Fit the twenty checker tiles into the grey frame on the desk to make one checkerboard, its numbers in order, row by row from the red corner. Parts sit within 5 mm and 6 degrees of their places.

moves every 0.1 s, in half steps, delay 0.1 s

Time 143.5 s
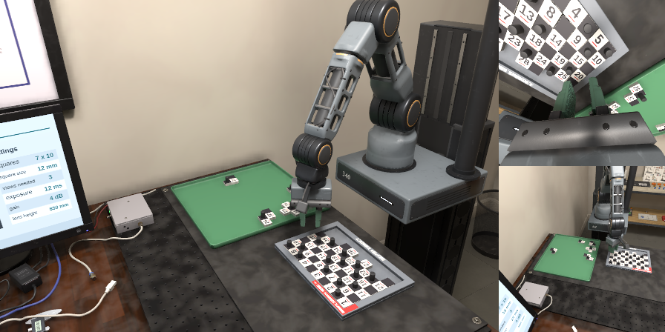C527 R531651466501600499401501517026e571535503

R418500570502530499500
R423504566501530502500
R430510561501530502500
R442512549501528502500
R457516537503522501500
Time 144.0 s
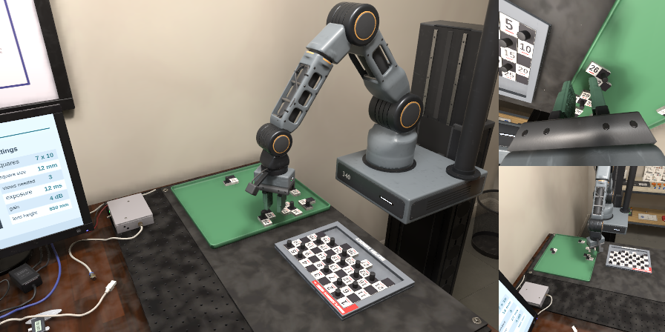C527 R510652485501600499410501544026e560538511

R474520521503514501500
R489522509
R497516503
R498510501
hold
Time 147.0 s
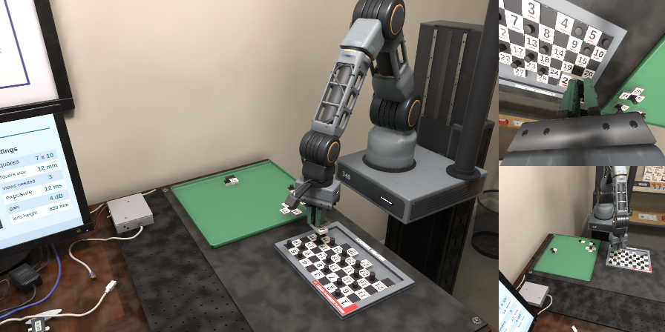C527 R541648456500600500415499552011e577534500

R590500420499498498500
R584504427499498498500
R577508434497498499500
R562514446497498499500
R545516458499498498500
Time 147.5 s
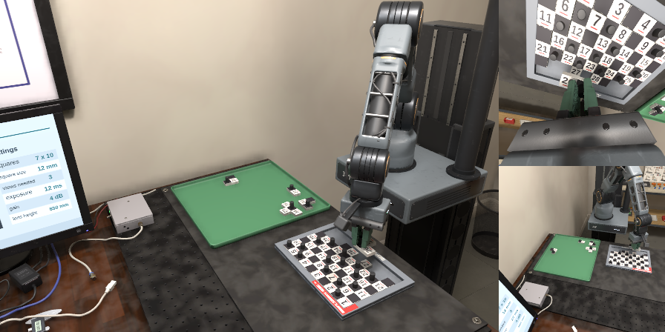C527 R561649438500600500414500550011e584536492

R524520475
R511524489
R505532496
R501536497
R499526498
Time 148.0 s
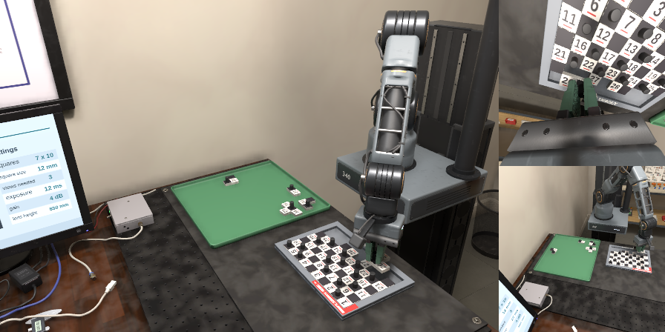C527 R566656434500600500413500550011e585541485

R498514501
hold
hold
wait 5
R500502500501500502500
R500504500
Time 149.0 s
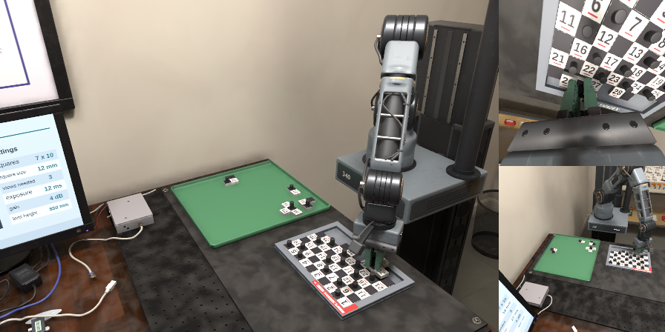C527 R565659433500600500413500550011e584543483

R500508500501500502500
R499512503
R498512501
R498510501500500500515
R498506501500500500508
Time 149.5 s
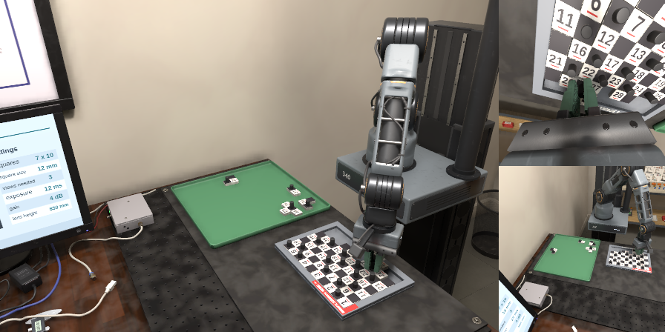C527 R565662434499600501413499550011e584544482

hold
hold
hold
hold
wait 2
R500486500
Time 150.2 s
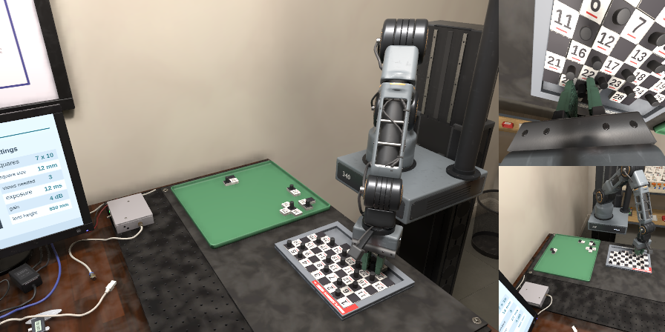C527 R565662434499600501413499550019e584544481

R500474500
R500472500
R498476501500500500507
R489474511
R478472526
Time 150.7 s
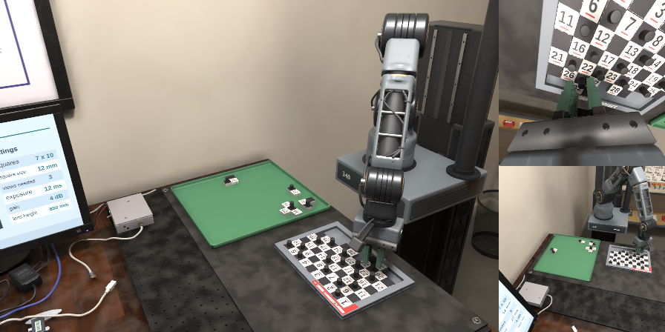C527 R565657434499600501413499550019e585541484

R459476547500502500500
R445484566500504500500
R432492582
R423496592500504500500
R421498593
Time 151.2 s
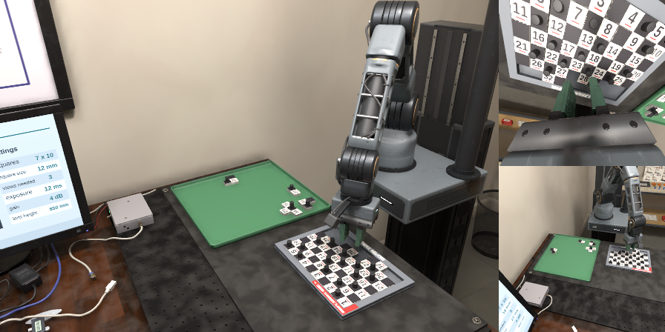C527 R553652449499600500414499551026e581535495

R420498595503504501500
R418500596
R418500594501504502500
R418500594
R420500595500504500500
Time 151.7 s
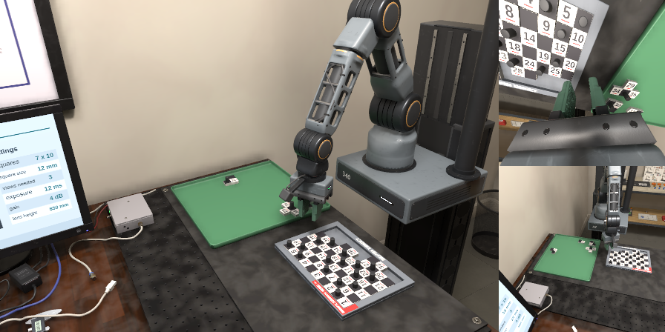C527 R532651475500600500416500554026e572533507

R418500596502504499500
R418500594503504501500
R419500594
R420500595501504502500
R418500596
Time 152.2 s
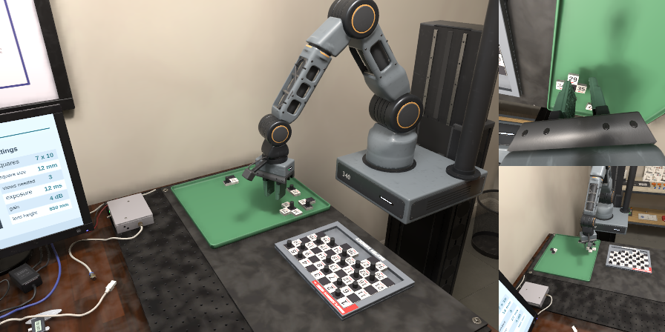C527 R511651501500600500418500557026e562535518

R418500596503504501500
R418500596
R418502594500504500500
R424506589500504500500
R431508580
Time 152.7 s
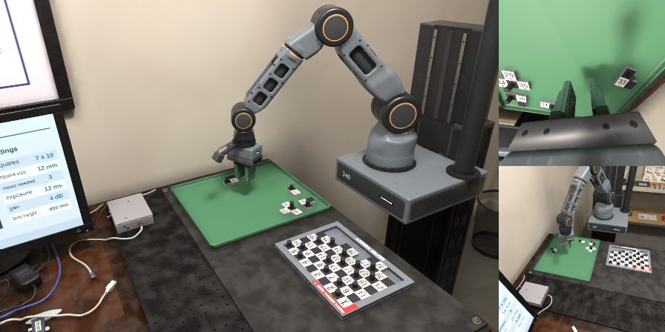C527 R490651528500600499420500560026e551542530

R442512565503502501500
R457516548
R475520528500502500500
R488522513
R495518504
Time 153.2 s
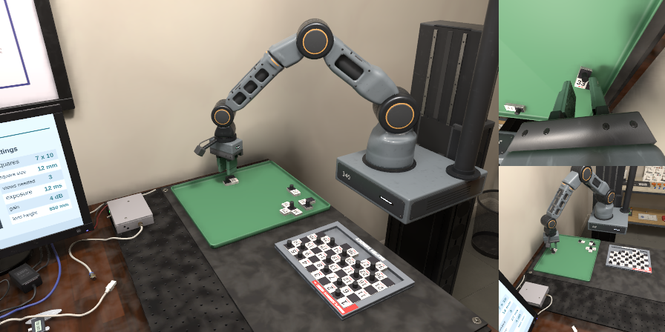C527 R477655544501600500421501561026e542551537

R498510501
hold
hold
hold
R500514500
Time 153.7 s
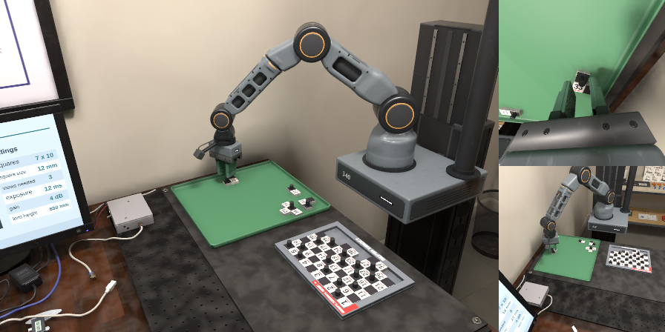C527 R476658545500600500421500562026e541553538

R499526498501500502474
R499528498
R500520500
R500510500
hold
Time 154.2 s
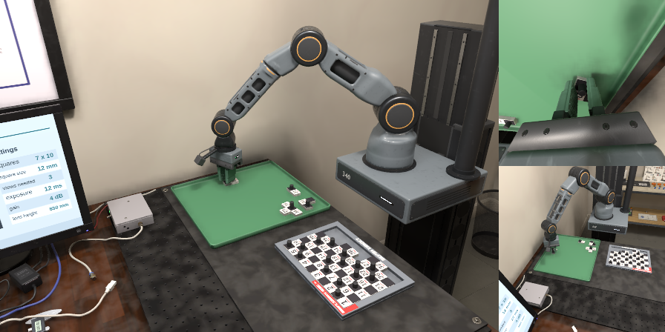C527 R476663545500600500421500562015e539555538

hold
hold
R500486500
R500472500
R500458500
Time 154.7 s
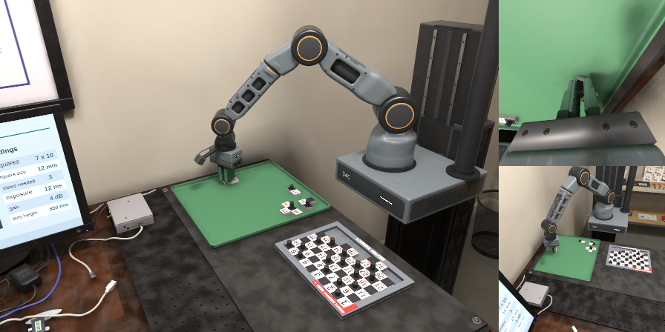C527 R476661544500600500421500562011e539555538

R502452499
R511456489
R524466473
R541476453
R556484436499498498500
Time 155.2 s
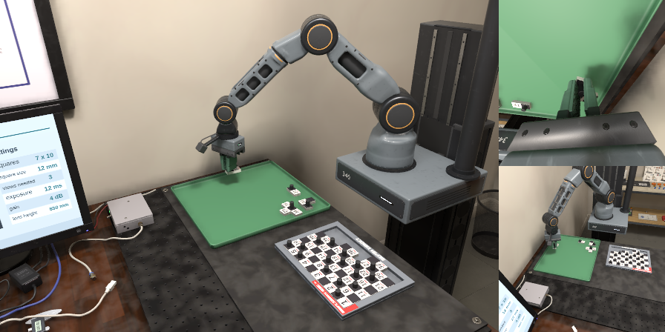C527 R480650540499600500421499562011e545547536

R571490419
R579494409
R582498406500498500500
R584500403
R582500406499498498500
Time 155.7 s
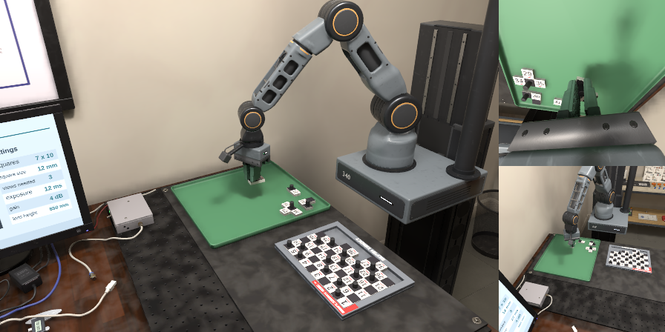C527 R499648517499600501420499560011e557537526

R584500405
R584500405497498499500
R584500405
R584500405499498498500
R582500404499498498500
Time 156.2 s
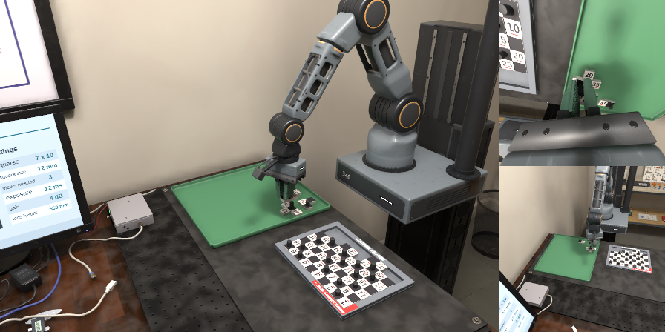C527 R524648487500600501419499559011e571532514

R582500404
R584502403497498499500
R584500403
R582500406499498498500
R579504409499498498500
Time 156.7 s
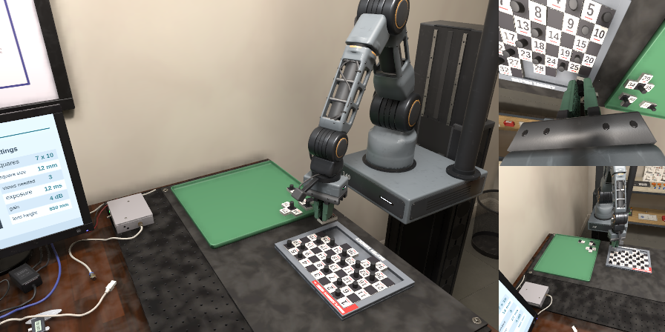C527 R544648464499600500418499558011e578532505

R572508417
R555512434499498498500
R540516451
R524520469
R513524484
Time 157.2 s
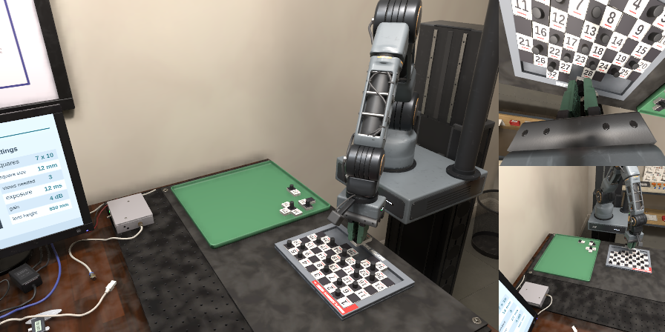C527 R559651446500600501417499556011e583535494

R504532494
R499538498
R498528501
R500512500
R500502500
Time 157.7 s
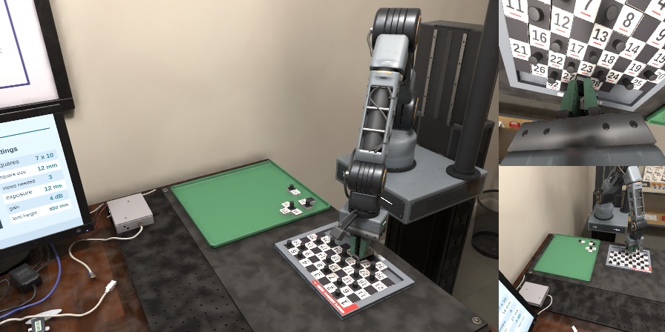C527 R560659444500600501417500557011e581539488

hold
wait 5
R500502500498498501500
R500504500
R501508502
R500512500
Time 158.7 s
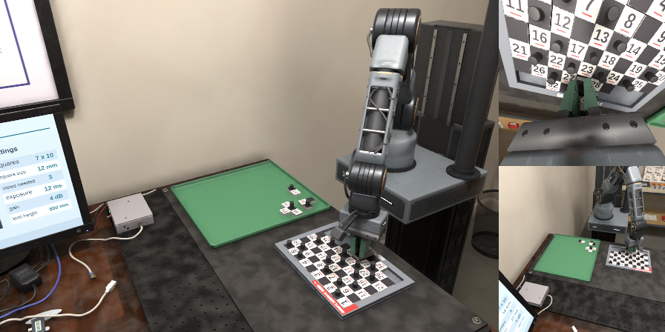C527 R560660444500600500417500556011e581540488

R500514500
R500510500500500500515
R501506502500500500508
R500502500
hold
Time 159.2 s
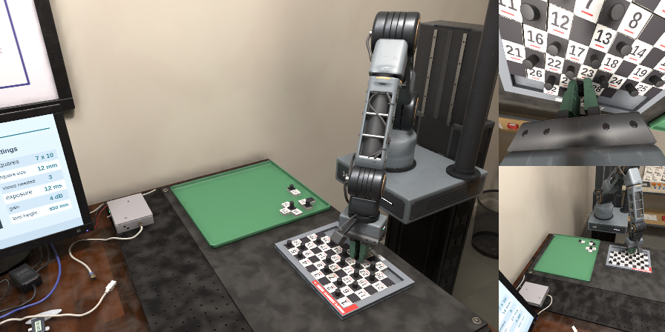C527 R560662444500600500417500556011e581541486

hold
hold
hold
hold
R500486500
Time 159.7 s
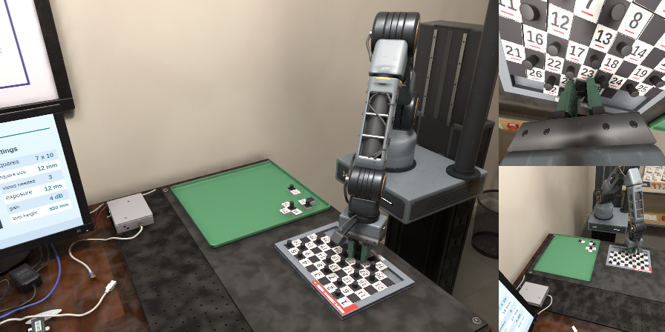C527 R560662444500600500417500556019e581541486

R500474500
R501472502
R499476503500502500508
R495474513500506500500
R488472529500512500500
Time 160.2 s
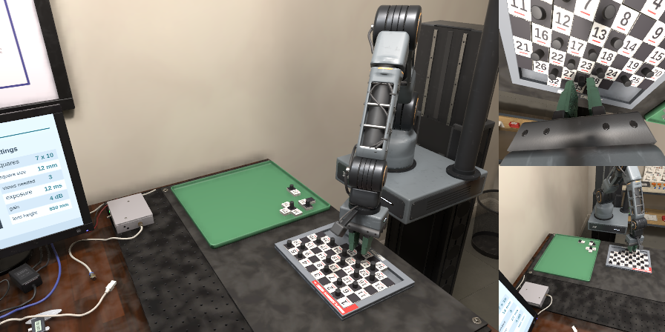C527 R560656445500600500418500557019e582538490

R480478551500522500500
R470484570500530500500
R462490587500532500500
R458494599500532500500
R458498604502532499500
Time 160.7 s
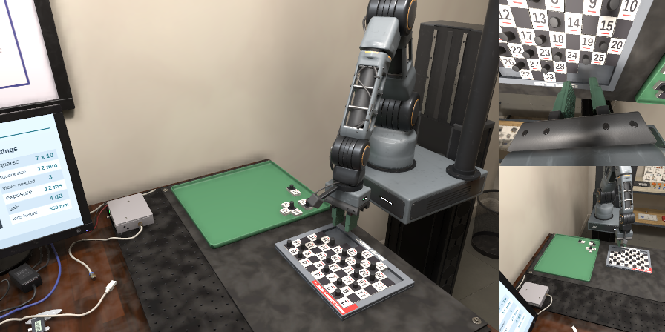C527 R553651463500600499434500575027e582532501

R458500604502532499500
R456502604503532501500
R456500604501532502500
R456500604501532502500
R456500604503532501500
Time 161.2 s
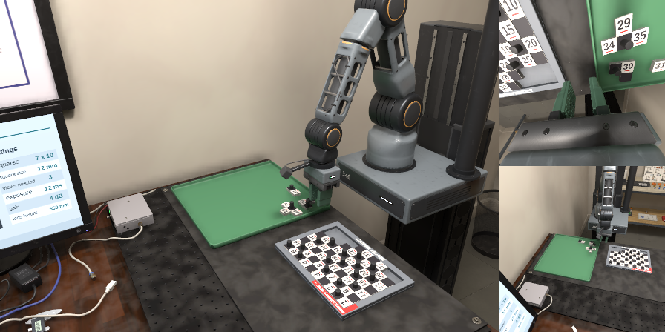C527 R542651492500600499460501592027e579528515

R457500606502534499500
R456500604502534499500
R458504599503532501500
R461508589503532501500
R469512571503528501500
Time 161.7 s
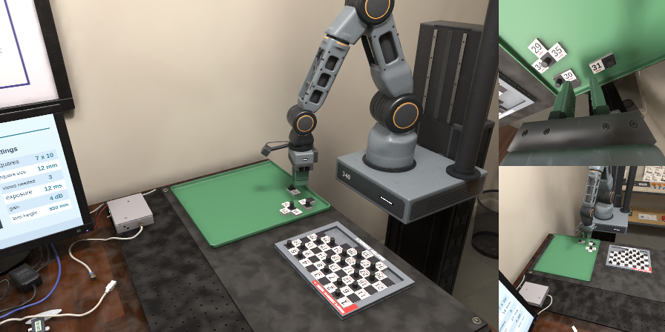C527 R531652522500600499493501600027e573528528

R478516552503522501500
R487520531501514502500
R493522516500506500500
R496518506
R498510501
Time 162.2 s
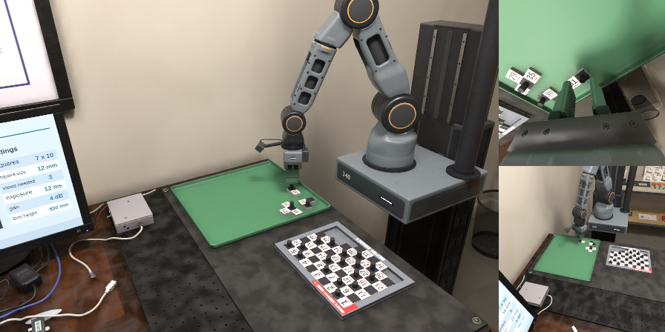C527 R528657530500600499505501600027e568531531

hold
hold
R498516501
R498528501500502500473
R498528501
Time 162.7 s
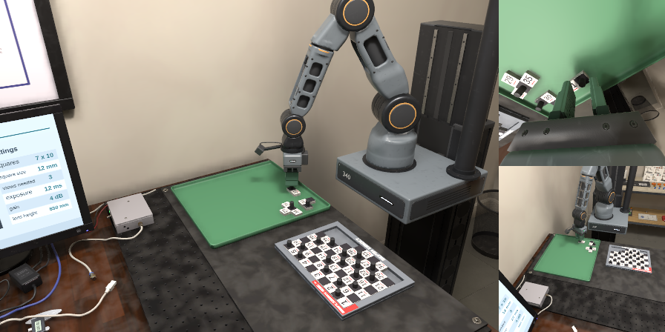C527 R528660530500600500505500600027e565532531

R500518500
R500510500
R500504500
hold
hold
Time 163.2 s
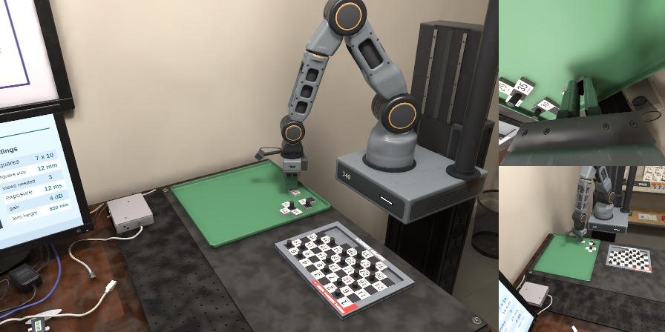C527 R528663530500600500506500600011e561535531

R500486500
R500472500
R500458500
R501452497
R507456486
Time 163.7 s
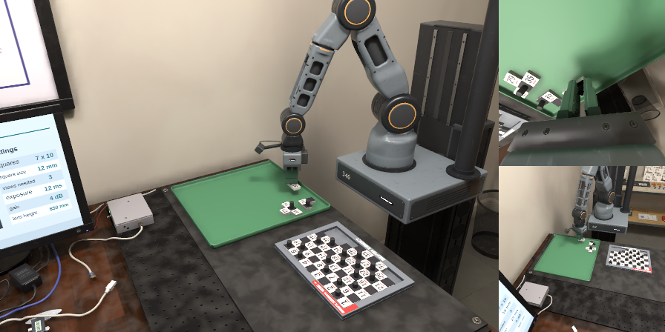C527 R527656530500600500506500600011e566532531

R515466472
R526476448500498500500
R535484427
R543490409
R549496398
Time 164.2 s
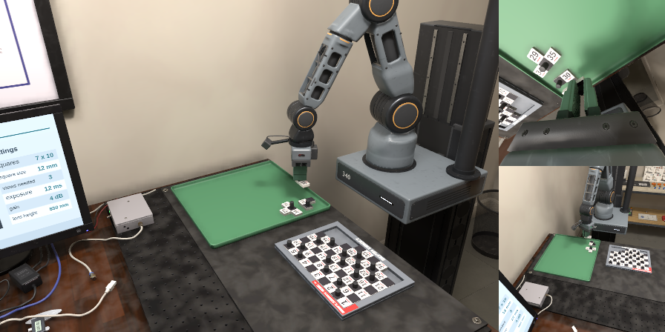C527 R534649517499600501505499600011e577527527

R552498394
R553500392
R552500390
R551500393497498497500
R554500394
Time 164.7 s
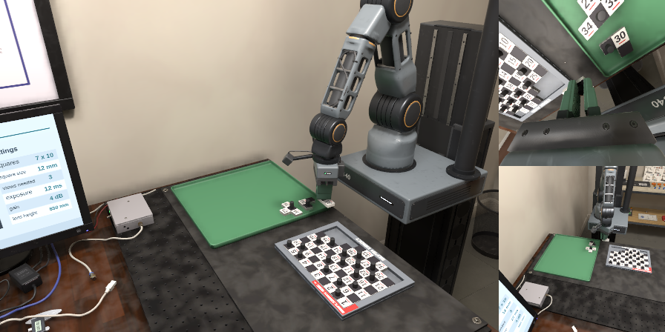C527 R547648487499600501504499600011e583527517

R554500394
R553500392
R555502391
R554502394
R553500396
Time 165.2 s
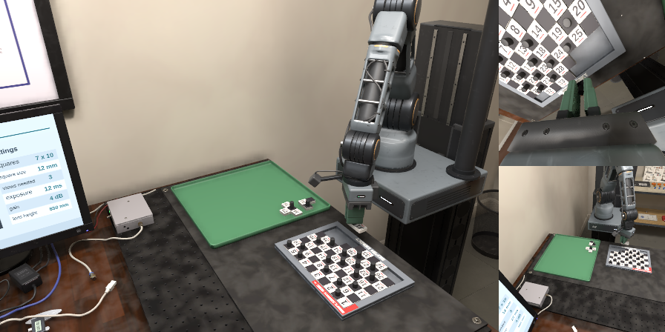C527 R561648458500600501504499600011e586530504

R550504400
R545508408
R537512427499498498500
R527516446
R515520468
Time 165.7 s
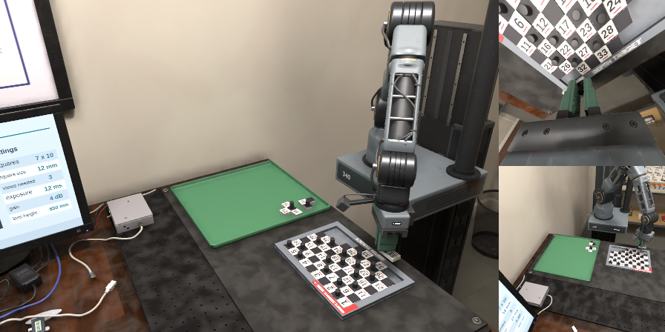C527 R572650434500600501503499600011e589536490

R507526484
R502532495
R499536498
R499528498
R500514500
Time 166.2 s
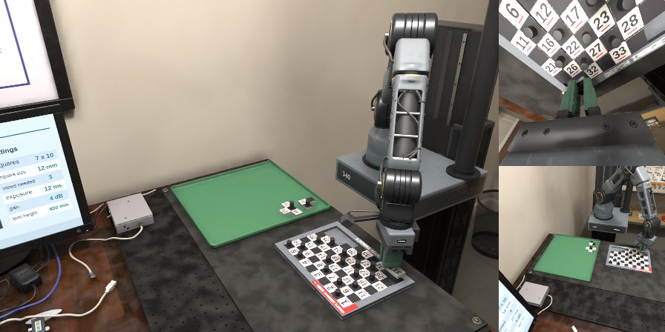C527 R573659431500600501503499600011e588542482

hold
hold
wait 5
R498504501501500502500
R498506501
R498510501
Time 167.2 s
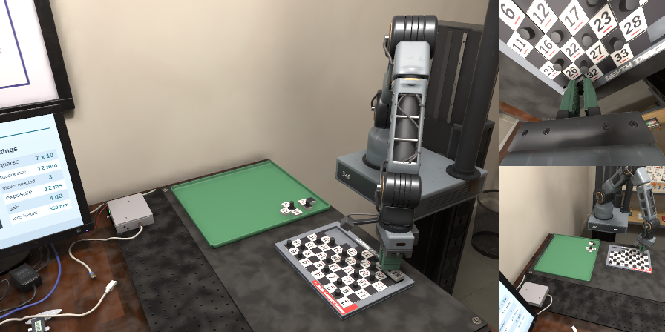C527 R573660431499600501503499600011e588543482

R499514503
R501514502
R502510499500502500515
R500504500500502500508
R500502500
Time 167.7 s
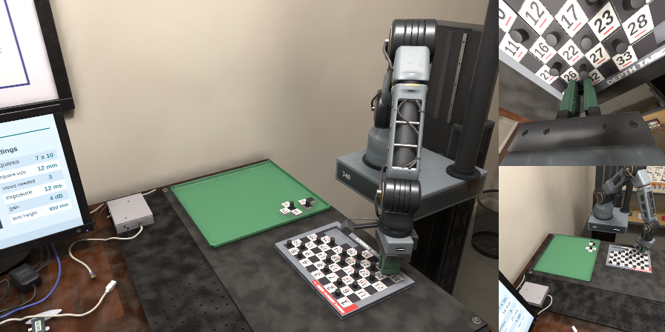C527 R573663431499600501504499600011e588544480

hold
hold
hold
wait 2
R500486500
R500472500
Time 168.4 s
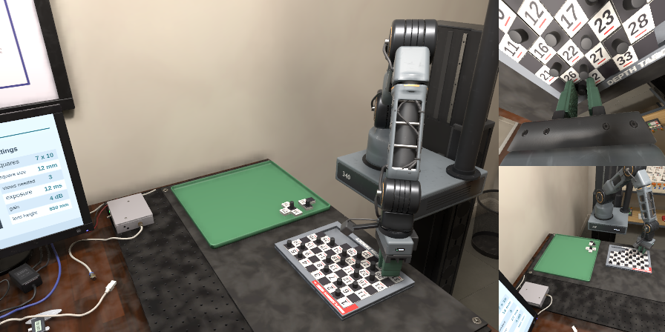C527 R573663431499600501504499600019e588544480

R501470502
R497476503500498500507
R490474513500494500500
R481472527500490500500
R466476549500482500500
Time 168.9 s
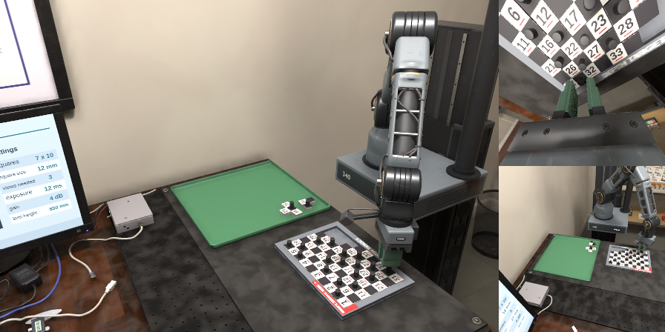C527 R572656432499600501502499600020e588540485

R451484565500474500500
R439490583500472500500
R431494595501472502500
R430498598501472502500
R428500599503472501500
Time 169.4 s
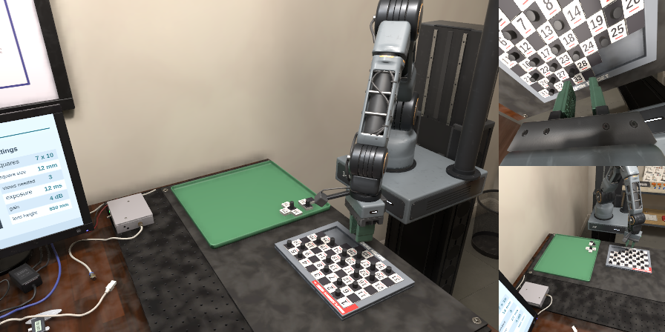C527 R559651452499600500479500598026e584533497

R428500599503474501500
R428500599500474500500
R428500599500472500500
R429502596503472501500
R434506592503472501500
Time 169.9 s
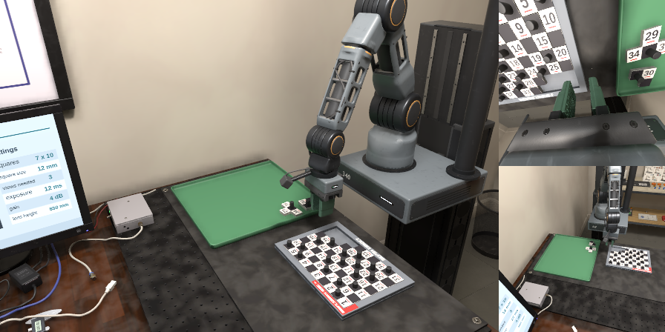C527 R539651482500600499452501588026e575530512

R440508585503472501500
R450512568501476502500
R462516550501480502500
R477520529503488501500
R488522513
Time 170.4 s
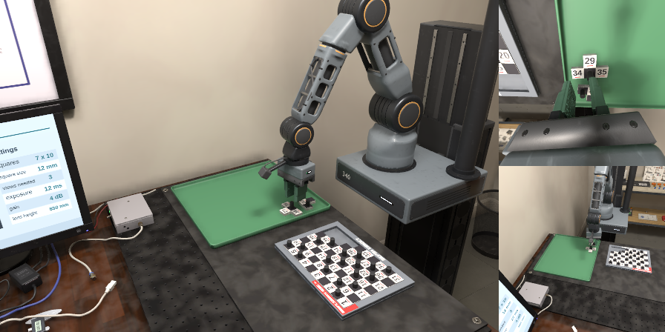C527 R527654500500600499435501576026e569532518

R495516504501498502500
R498510501
R500504500500500500500
hold
hold
